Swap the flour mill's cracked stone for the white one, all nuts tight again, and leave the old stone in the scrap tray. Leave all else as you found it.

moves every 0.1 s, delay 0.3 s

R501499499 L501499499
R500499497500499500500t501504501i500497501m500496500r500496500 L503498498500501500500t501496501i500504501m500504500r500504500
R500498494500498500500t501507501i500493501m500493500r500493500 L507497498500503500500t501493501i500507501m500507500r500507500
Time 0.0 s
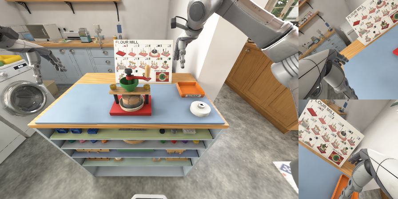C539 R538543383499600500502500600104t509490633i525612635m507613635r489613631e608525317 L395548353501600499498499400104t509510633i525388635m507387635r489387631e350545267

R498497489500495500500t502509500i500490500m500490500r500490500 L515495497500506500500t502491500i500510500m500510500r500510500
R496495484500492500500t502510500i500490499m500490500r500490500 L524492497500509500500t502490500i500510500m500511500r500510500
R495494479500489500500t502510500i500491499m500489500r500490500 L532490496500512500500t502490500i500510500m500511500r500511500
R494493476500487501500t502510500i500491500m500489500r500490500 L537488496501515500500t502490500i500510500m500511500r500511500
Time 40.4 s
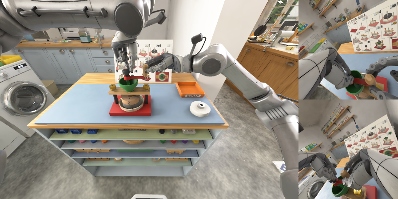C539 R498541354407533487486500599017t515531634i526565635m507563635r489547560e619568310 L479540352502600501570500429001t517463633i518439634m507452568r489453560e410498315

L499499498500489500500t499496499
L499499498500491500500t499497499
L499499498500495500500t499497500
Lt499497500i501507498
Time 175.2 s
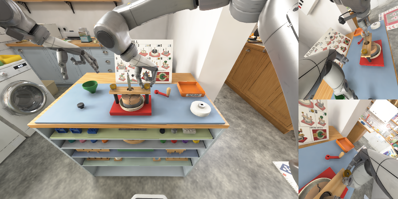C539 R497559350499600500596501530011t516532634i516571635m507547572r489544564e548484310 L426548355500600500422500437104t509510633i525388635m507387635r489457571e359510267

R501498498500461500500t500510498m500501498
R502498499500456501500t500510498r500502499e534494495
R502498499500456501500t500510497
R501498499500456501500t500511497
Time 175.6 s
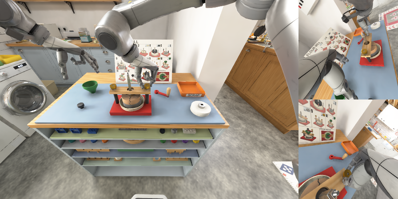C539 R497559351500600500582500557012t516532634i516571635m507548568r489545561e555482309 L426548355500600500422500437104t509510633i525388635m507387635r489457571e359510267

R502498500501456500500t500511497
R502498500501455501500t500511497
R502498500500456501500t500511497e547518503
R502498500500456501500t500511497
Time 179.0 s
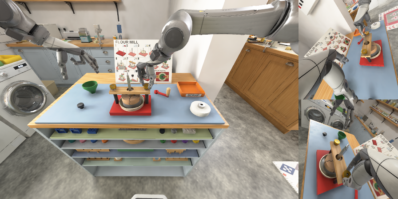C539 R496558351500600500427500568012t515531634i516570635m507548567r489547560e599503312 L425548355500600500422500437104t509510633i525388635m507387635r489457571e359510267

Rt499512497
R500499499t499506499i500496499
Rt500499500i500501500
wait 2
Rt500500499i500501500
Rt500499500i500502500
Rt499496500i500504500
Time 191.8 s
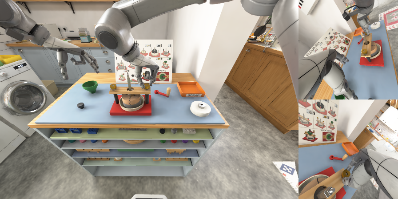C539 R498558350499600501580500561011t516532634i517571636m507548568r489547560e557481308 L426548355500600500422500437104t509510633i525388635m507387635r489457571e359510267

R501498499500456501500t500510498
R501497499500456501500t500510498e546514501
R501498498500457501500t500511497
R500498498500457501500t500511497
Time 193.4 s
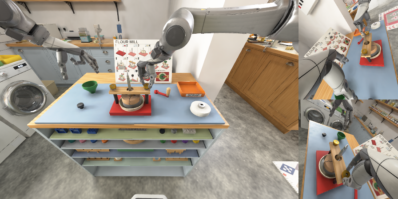C539 R497557351499600499427500568012t515531634i517571636m507548568r489547560e600502311 L425548355500600500422500437104t509510633i525388635m507387635r489457571e359510266

R501499498t500511497
Rt500511497
Rt500511497
Rt500511497
Rt500511497
Rt500506498i501494498
Rt500501500i500499500
Rt500499500i500501500
hold
R501499499t500499500i500501500
Rt500499500
Rt499496500i500504500
Rt499494500i500505500m500499505r500498505
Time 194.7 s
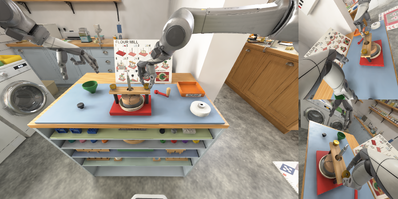C539 R497557351499600499427500568015t515529634i516573636m507548568r489547560e600502311 L425548355500600500422500437104t509510633i525388635m507387635r489457571e359510267

Rt499495500m500499506r500497507
Rm500500506r500497507
Rm500500507r500499505
Rm500500506r500500504
R501499499500502500500m500499504r500500503
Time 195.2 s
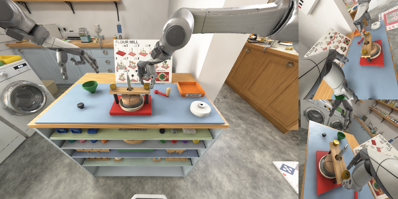C539 R497557351499600499427500568023t514524634i516578636m507547573r489544567e600502312 L425548355500600500422500437104t509510633i525388635m507387635r489457571e359510267

R501499499500508500500m500500502
R500499499500518500500
R500498498500530500500
R500498498500539500500
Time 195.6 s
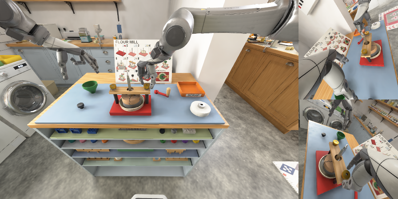C539 R497557351499600499430500572023t514524634i516578636m507547579r489544571e599501311 L425548355500600500422500437104t509510633i525388635m507387635r489457571e359510266

R499499498500544500500e459465492
R500499499500545499500
R501499499501545499500
R501500499501544499500
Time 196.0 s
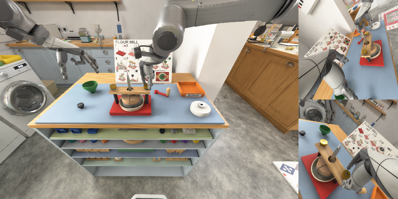C539 R497557351498600498473501596023t514524634i516578636m507547580r489544571e588489308 L425548355500600500422500437104t509510633i525388635m507387635r489457571e359510267

R501499499501544499500
R501499499500544499500e450492500
R501500499500545499500
R500500498500544499500
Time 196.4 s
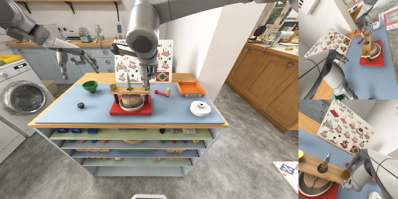C539 R497557350498600500535501594023t514524634i516578636m507547580r489544571e571482307 L426548355500600500422500437104t509510633i525388635m507387635r489457571e359510267

R500499498500544499500
R501499499500539499500
R501500499500528499500
R501500499499516499500
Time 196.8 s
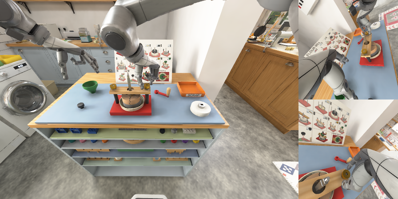C539 R498557350498600501584501554023t514524634i516578636m507547580r489544571e554481308 L426548355500600500422500437104t509510633i525388635m507387635r489457571e359510267

hold
R501500498500502500500
hold
hold
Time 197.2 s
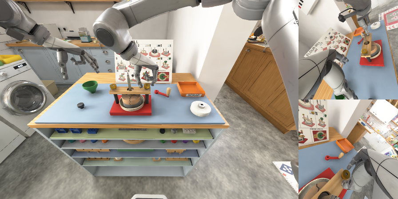C539 R498557350500600501596500529023t514524634i516578636m507547580r489544571e548484309 L426548355500600500422500437104t509510633i525388635m507387635r489457571e359510267

Rt501503500i500495499
Rt501505500i500493499
R501499499
Rt501504500i500496500
Rt501504500i500501500
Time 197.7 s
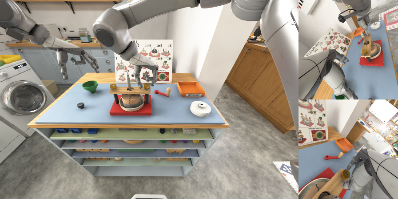C539 R498557350500600501596500529020t514525634i517576635m507547580r489544571e548484310 L426548355500600500422500437104t509510633i525388635m507387635r489457571e359510267

hold
Rt500501500i500498500
R501499499t500504499i500493499m500500498r500500498
Rt500504499m500500496r500500497
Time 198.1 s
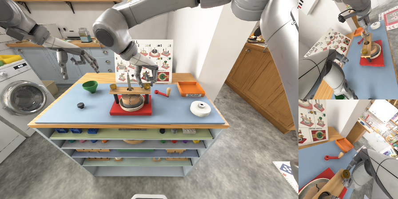C539 R498557350500600501596500529014t515530634i517574635m507547580r489544571e548484310 L426548355500600500422500437104t509510633i525388635m507387635r489457571e359510267

Rt500505499r500500497
Rt500505499i501494499m500500497r500500497
Rt500505499m500500497r500500497
Rt500505499m500500497r500500497
R501499499500497500500t500506499i501493499m500500497r500501498
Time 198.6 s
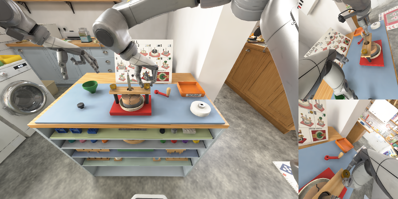C539 R498557350500600501596500529013t515530634i516572635m507547576r489544568e548484310 L426548355500600500422500437104t509510633i525388635m507387635r489457571e359510267

R501499499500491500500t500506499r500501498e502497497
R501498499500482501500t500506498i501493498m500500498
R501498499500469501500t500506498r500501498
R501498499500460500500t500506498i501492498
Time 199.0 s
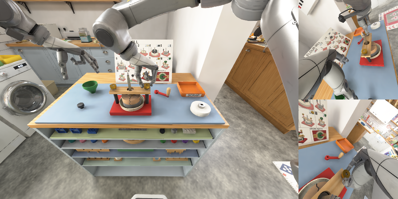C539 R498557350500600501594500534013t515530634i516572636m507547572r489544564e549483309 L426548355500600500422500437104t509510633i525388635m507387635r489457571e359510267

R501498499500457500500t500507498i501491498m500501499
R500498499500457501500t500508498i501490498m500501498r500501499e538498497
R500498499500456501500t500509498i502489498r500501498
R500498499501456501500t500510498i502488497m500500498
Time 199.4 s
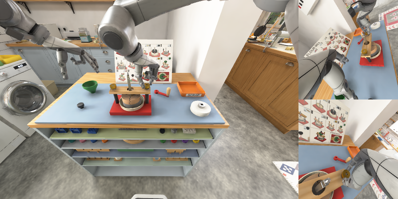C539 R498557350500600500565500576013t515531634i516572635m507548571r489545563e560481307 L426547355500600500422500437104t509510633i525388635m507387635r489457571e359510267

R501498499500456501500t500510498
R501498499500457501500t500511498i502487497
R501498499500457501500t500511497i502488497e545524505
R502498499500456501500t500512497
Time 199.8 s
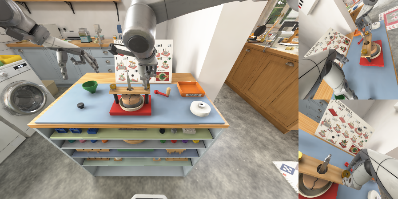C539 R497557351500600500508500600012t515531634i516571635m507548568r489546561e577483307 L425548355500600500422500437104t509510633i525388635m507387635r489457571e359510267

R502498499499456501500t500512497
R502498500499462501500t500511497
R501498500499473501500t500511497
R501499499499484501500t500511497
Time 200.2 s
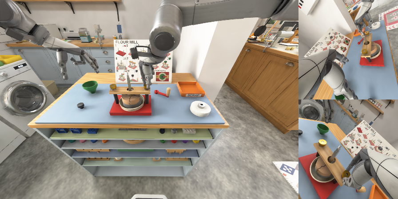C539 R497557351500600500448501585012t515531634i516571635m507548568r489546561e594495310 L425548355500600500422500437104t509510633i525388635m507387635r489457571e359510267

R501500499499493501500t500507498i501494498
Rt500503500i500497500m500500502r500499501
Rt499503499i500496499
Rt500504499i501495499
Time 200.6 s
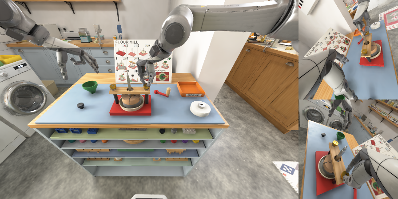C539 R497556351500600500426500568003t517537633i517565634m507548568r489546561e600503312 L425548355500600500422500437104t509510633i525388635m507387635r489457571e359510267

Rt500505498i501494498m500500499r500501500
Rt500506498r500501499
Rt500506498
Rt500506498
R501499499500500500500t500506498
Rt500506498m500501499
Rt500506498
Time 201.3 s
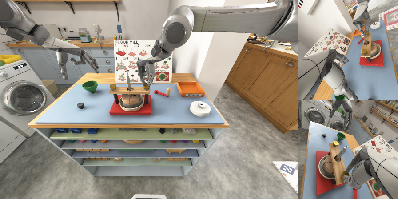C539 R497556351499600500426500568003t516537633i517564634m507548569r489546561e600503312 L425548355500600500422500437104t509510633i525388635m507387635r489457571e359510267

Rt500506498
Rt500505499i501495499
Rt499500500i500501500m499500502r500499503
Rt498492501i499509501m499499506r500497507
Rt498487501i499513501m499498511r500499508
Rt498486501r500499506
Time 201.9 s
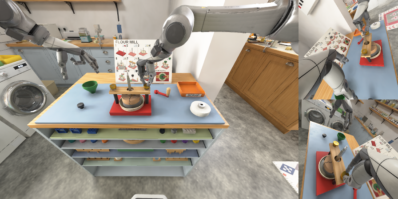C539 R497556351499600500426500568003t516537633i518564634m507549568r489546561e600503312 L425548355500600500422500437104t509510633i525388635m507387635r489457571e359510267

Rt499493501r500499504
Rm500500502
Rm500500502
R501500499500502500500
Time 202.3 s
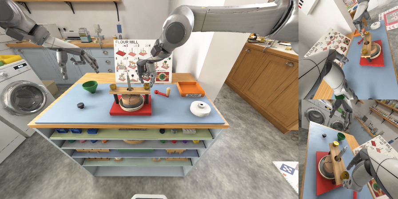C539 R497556351499600500426500568022t514524634i517577635m506547579r489544570e600503312 L425548355500600500422500437104t509510633i525388635m507387635r489457571e359510267

R501502498499508500500
R501503498499516500500
R501501498500528500500
R501500498501538500500
R500500498501543499500e462465492
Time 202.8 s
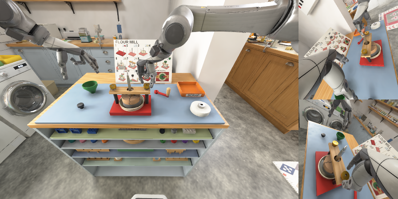C539 R497556351499600498432501573022t514523634i517577635m506547580r489543571e598500311 L425548355500600500422500437104t509510633i525388635m507387635r489457571e359510266

R500500499501544499500
R501500500500544499500
R501500499500544499500
R501500498501544499500e450485499
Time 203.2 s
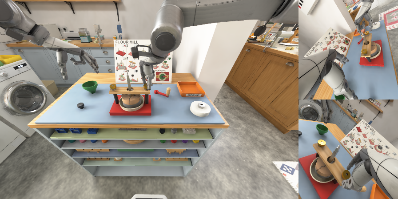C539 R497557351498600499479501598022t514523634i517577635m506547580r489543571e585487308 L425548355500600500422500437104t509510633i525388635m507387635r489457571e359510267

R500500498501544499500
R500501498500544499500
R501502499500544499500
R501502499500544499500e459506505
